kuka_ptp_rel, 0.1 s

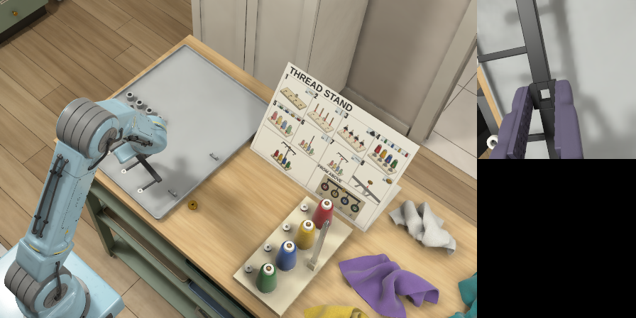R joints -2 31 9 121 46 34 51, 500 159 86, 8 49 -87, 99 -16 0, 21. Torso joints 530. Base. Camera -21 -639 1464, 42 34 -84, 66 -75 2

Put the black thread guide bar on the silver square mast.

PTP_REL {A1 1.68, A2 -1.63, A3 -1.31, A4 0.63, A5 -0.26, A6 1.10, A7 0.37}
GRIP(0.0)
